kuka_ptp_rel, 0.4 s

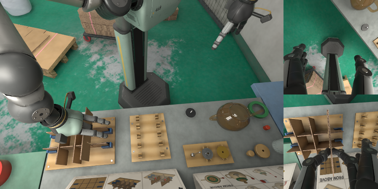R joints 33 124 -49 115 -64 25 47, 278 -590 172, 5 7 -100, 64 77 9, 0, tips 0 -7 144, 23 86 142, 0 8 146, -23 78 145. L joints 129 24 -101 121 -76 33 -83, 405 67 270, 0 0 -100, 0 -100 0, 126, tips 0 76 145, 23 -74 147, 0 -74 147, -23 -74 147. Torso joints 692. Base. Camera 520 -529 673, -35 34 -87, 70 71 -1

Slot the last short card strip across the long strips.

R: PTP_REL {A1 0.07, A2 -0.53, A3 -0.88, A4 0.09, A5 0.64, A6 -0.81, A7 0.14}
R: GRIP(0.2)
